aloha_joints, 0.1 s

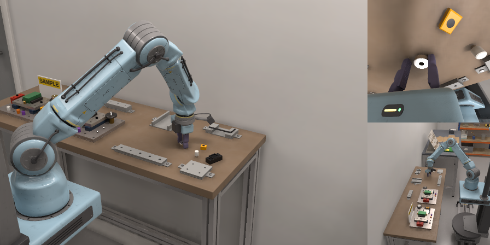R joints 42 47 32 103 -49 47 -147, 547 -185 14, 1 0 -100, -57 -82 0, 37. Torso joints 530. Base. Camera -611 -850 743, 78 45 -43, 50 -87 0
[0.737, 0.826, 0.552, 1.792, -0.855, 0.817, -2.570, 0.52, 0.530, 0.000, 0.000, 0.000]

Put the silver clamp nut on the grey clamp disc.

[0.737, 0.826, 0.552, 1.792, -0.855, 0.818, -2.571, 0.01, 0.530, 0.000, 0.000, 0.000]
